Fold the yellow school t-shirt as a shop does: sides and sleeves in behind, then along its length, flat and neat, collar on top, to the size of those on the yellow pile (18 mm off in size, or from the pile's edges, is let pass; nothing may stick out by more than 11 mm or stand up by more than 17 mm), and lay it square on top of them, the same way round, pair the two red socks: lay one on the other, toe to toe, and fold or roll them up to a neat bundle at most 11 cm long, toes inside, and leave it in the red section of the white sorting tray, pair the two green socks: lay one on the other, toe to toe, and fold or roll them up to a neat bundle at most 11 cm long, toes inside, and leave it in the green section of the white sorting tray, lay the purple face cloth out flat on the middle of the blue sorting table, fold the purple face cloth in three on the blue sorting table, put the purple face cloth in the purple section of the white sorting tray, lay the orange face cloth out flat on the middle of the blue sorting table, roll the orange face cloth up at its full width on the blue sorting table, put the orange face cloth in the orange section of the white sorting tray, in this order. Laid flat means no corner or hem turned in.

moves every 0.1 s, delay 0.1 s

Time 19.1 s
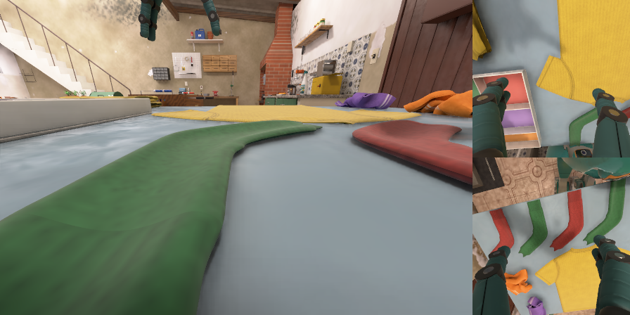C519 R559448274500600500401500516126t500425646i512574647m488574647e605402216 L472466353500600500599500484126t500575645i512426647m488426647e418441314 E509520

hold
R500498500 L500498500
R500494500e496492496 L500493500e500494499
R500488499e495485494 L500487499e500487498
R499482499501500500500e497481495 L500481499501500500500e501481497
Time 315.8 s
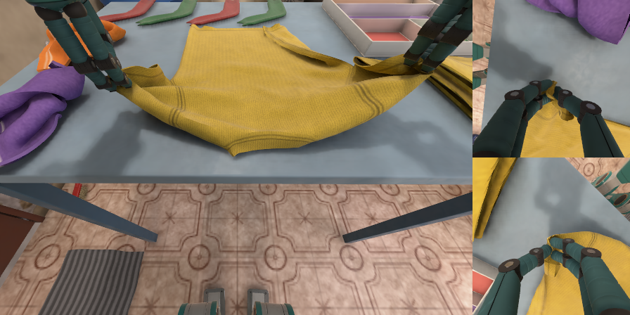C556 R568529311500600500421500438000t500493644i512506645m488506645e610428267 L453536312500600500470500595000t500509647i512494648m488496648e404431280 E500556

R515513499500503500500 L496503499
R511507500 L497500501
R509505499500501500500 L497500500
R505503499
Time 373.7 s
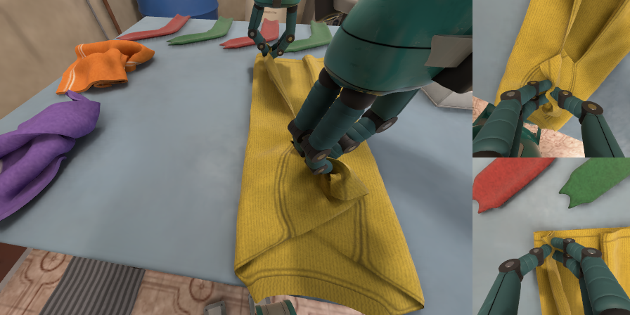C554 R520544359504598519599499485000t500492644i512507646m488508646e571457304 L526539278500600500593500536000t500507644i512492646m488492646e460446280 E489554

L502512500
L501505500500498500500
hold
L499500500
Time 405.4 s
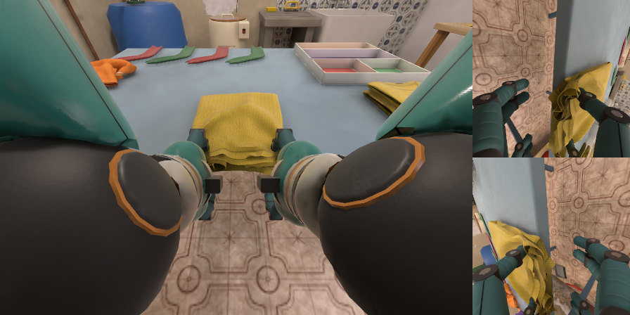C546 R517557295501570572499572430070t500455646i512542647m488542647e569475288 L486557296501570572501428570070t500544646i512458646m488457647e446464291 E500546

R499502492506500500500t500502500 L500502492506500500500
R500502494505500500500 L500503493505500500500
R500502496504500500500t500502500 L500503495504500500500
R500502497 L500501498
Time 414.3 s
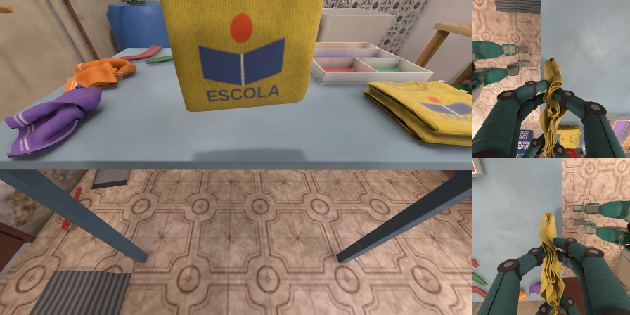C546 R517481314500600501499501400002t500490644i512510646m488510646e581421277 L486480314500600500501500600003t500510643i512490645m488489646e423414275 E500546

hold
hold
hold
hold
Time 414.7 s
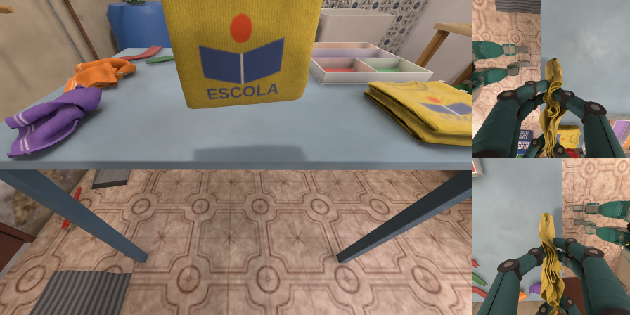C546 R517481314500600501499501400002t500490644i512510646m488510646e581421277 L486480314500600500501500600003t500510643i512490645m488489646e423414275 E500546

hold
hold
hold
hold
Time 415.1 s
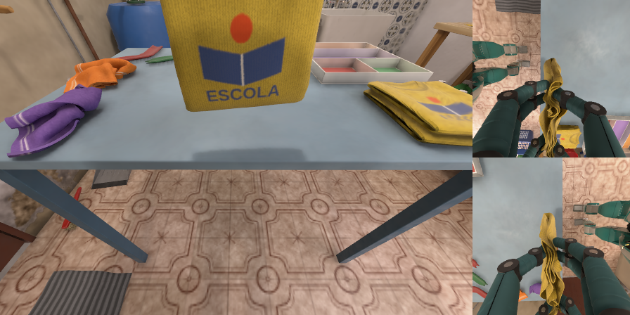C546 R517481314500600501499501400002t500490644i512510646m488510646e581421277 L486480314500600500501500600003t500510643i512490645m488489646e423414275 E500546

B501499500
B501497500
B502494500
B503490500
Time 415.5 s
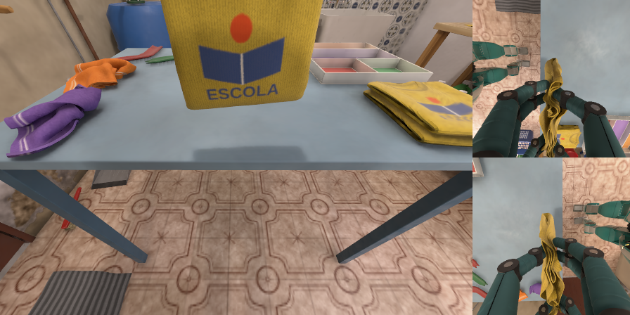C546 R517481314500600501499501400002t500490644i512510646m488510646e582421277 L486480314500600500501500600003t500510643i512490645m488489646e424414275 E500546

B504487500
R501500500 B504484500
B505482500
B506479500
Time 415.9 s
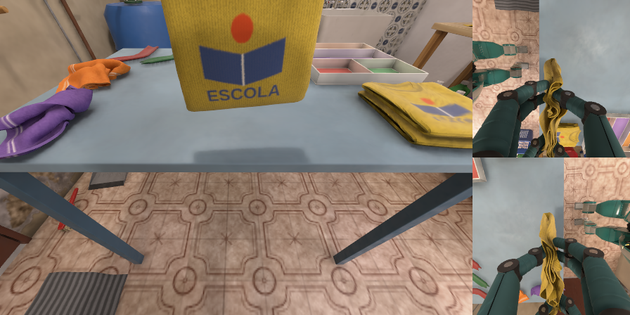C546 R517481314500600500499500400002t500490644i512510646m488510646e583421277 L486480314500600500501500600003t500510643i512490645m488489646e424414276 E500546

B507476500
B508474500
B508472501
B509469501
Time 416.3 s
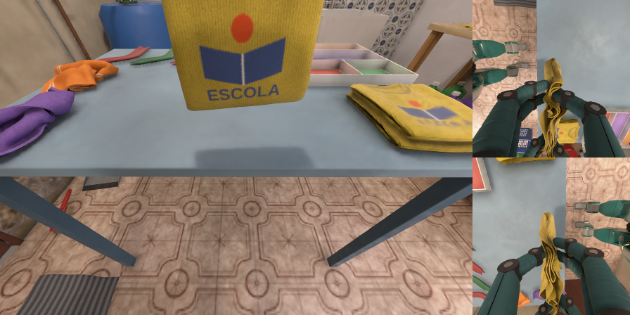C546 R517481314500600501499501400002t500490644i512510646m488510646e582421277 L486480314500600500501500600003t500510643i512490645m488489646e423414275 E500546

B509467500
B510466500
B510465500
B510463500
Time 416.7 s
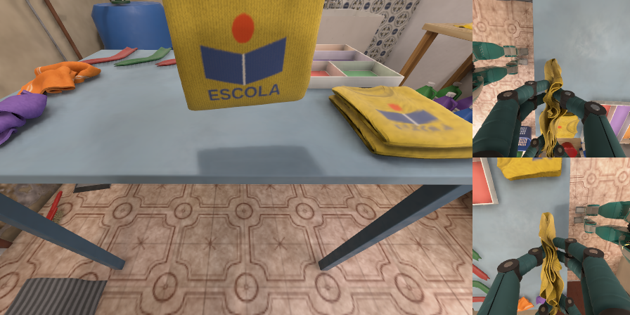C546 R517481314500600501499501400002t500490644i512510646m488510646e583421278 L486480314500600500501500600003t500510643i512490645m488489646e425414276 E500546

B511462500
B511461501
B511461501
B512461500
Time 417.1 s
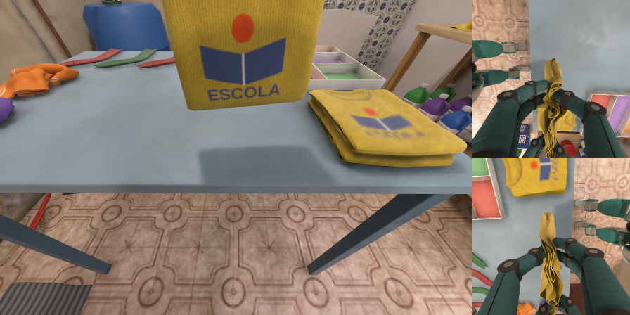C546 R517481314500600501499501400002t500490644i512510646m488510646e584421278 L486480314500600500501500600003t500510643i512490645m488489646e425414276 E500546

B512460500
B511460500
B511460500
B511461500
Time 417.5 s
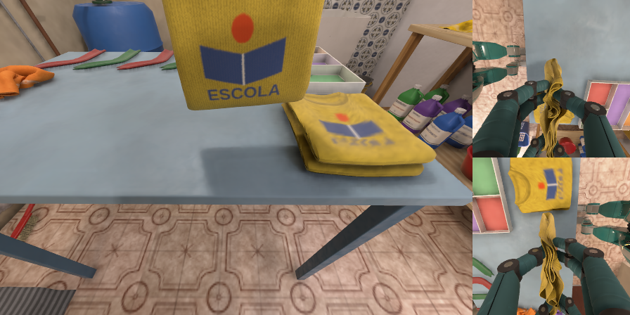C546 R517481314500600500499500400002t500490644i512510646m488510646e584421278 L486480314500600500501500600003t500510643i512490645m488489646e425414276 E500546

B511462501
B511463501
B511464500
B510465500
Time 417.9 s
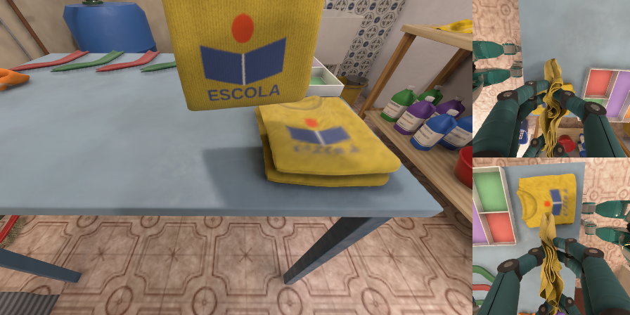C546 R517481314500600500499500400002t500490644i512510646m488510646e583421278 L486480314500600500501500600003t500510643i512490645m488489646e425414276 E500546

B509467500
B509470500
B508472500
B508474500
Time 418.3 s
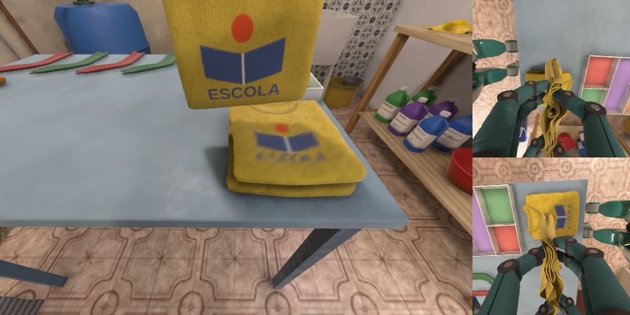C546 R517481314500600501499501400002t500490644i512510646m488510646e583421277 L486480314500600500501500600003t500510643i512490645m488489646e424414276 E500546

B507476500
B506478500
B505480501
B505484501
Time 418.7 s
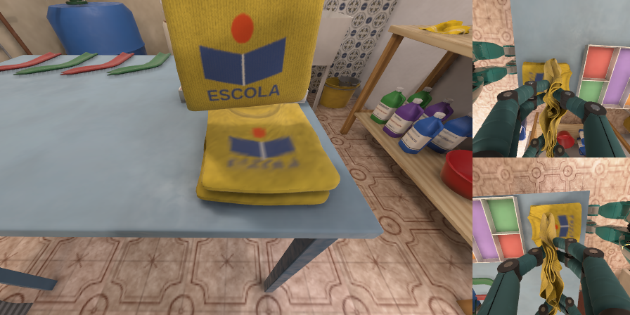C546 R517481314500600500499500400002t500490644i512510646m488510646e582421277 L486480314500600500501500600003t500510643i512490645m488489646e424414275 E500546

B504487500
B503490500
B502493500
B501496500
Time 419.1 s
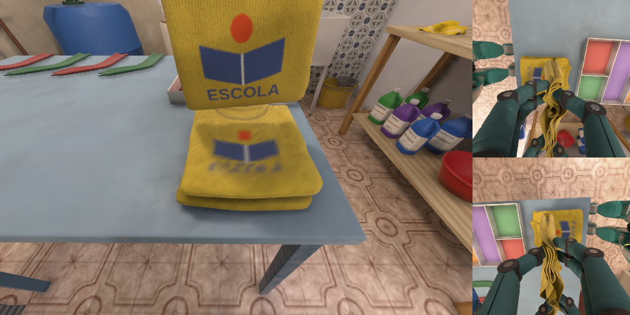C546 R517481314500600500499500400002t500490644i512510646m488510646e582421277 L486480314500600500501500600003t500510643i512490645m488489646e423414275 E500546

hold
hold
hold
hold
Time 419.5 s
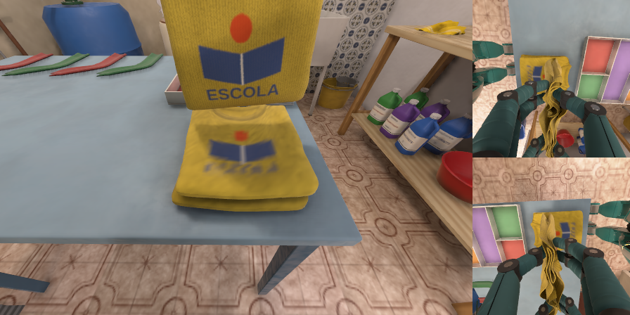C546 R517481314500600501499501400002t500490644i512510646m488510646e582421277 L486480314500600500501500600003t500510643i512490645m488489646e423414275 E500546

hold
hold
hold
E500499
E500484
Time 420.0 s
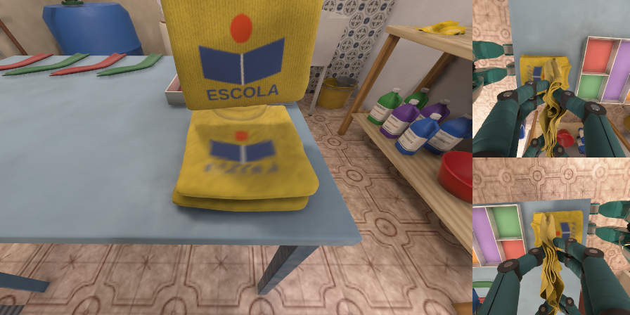C546 R517481314500600501499501400002t500490644i512510646m488510646e581421277 L486480314500600500501500600003t500510643i512490645m488489646e423414275 E500546

E500455
E500423
E500402
E500399
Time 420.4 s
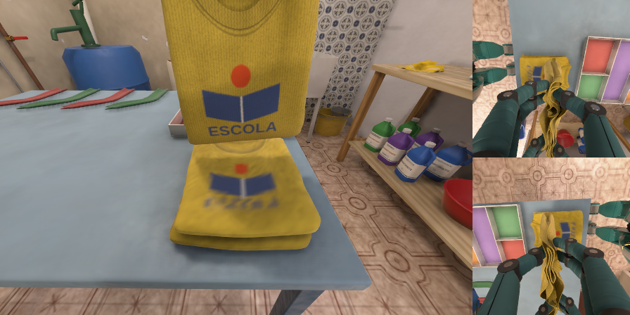C531 R517486312500600501499501400002t500490644i512510646m488510646e581426274 L486486312500600500501500600003t500510643i512490645m488489646e423419273 E500531

E500417
hold
hold
hold
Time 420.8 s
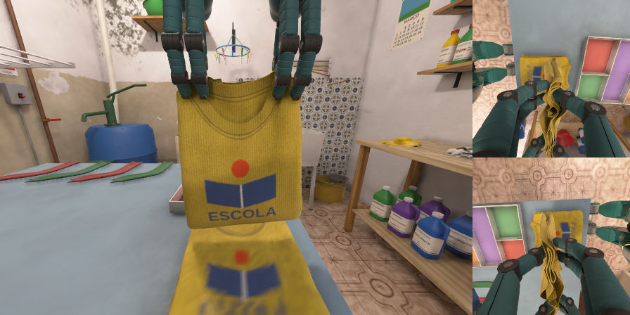C515 R517493311500600501499501400002t500490644i512510646m488510646e581433273 L486493311500600500501500600003t500510643i512490645m488489646e423426272 E500515

hold
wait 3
E500504
E500523
E500554
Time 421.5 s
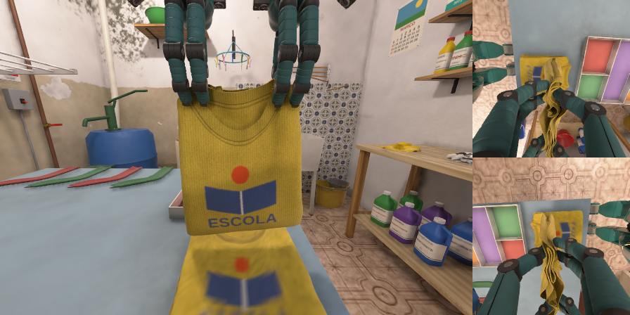C514 R517493311500600501499501400002t500490644i512510646m488510646e581433273 L486493311500600500501500600003t500510643i512490645m488489646e423426272 E500515

E500587
E500611
E500617
E500604
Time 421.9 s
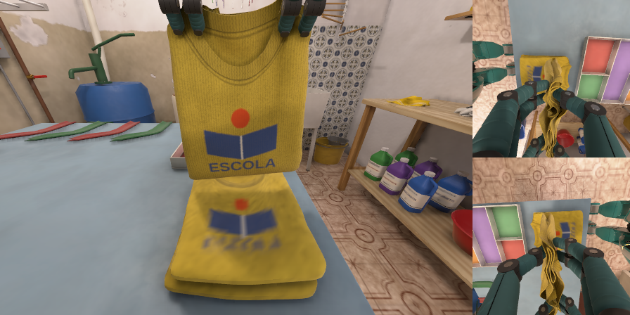C535 R517484312500600501499501400002t500490644i512510646m488510646e581424275 L486484312500600500501500600003t500510643i512490645m488489646e423418273 E500536

E500575
hold
hold
hold
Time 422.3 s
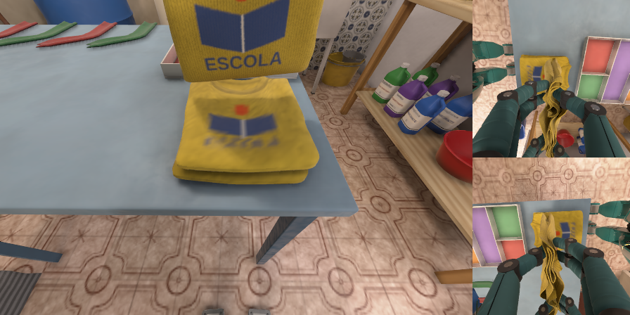C554 R517478316500600501499501400002t500490644i512510646m488510646e581418279 L486478316500600500501500600003t500510643i512490645m488489646e423411277 E500554

hold
hold
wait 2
R501500496 L500500496
R501501491499500500500 L501500491
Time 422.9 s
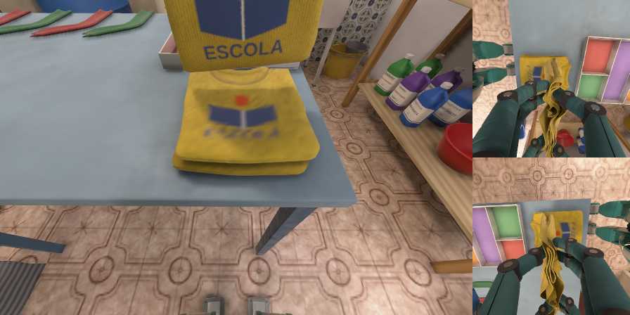C554 R517478316500600500500500400002t500490644i512510646m488510646e582418279 L486478316500600500501500600003t500510643i512490645m488489646e423411277 E500554

R502502486 L501499486499500500500
R502503483499500500500 L501499483498500500500
R503502482499501500500 L501500481
R503502481498501500500 L501501480498501500500
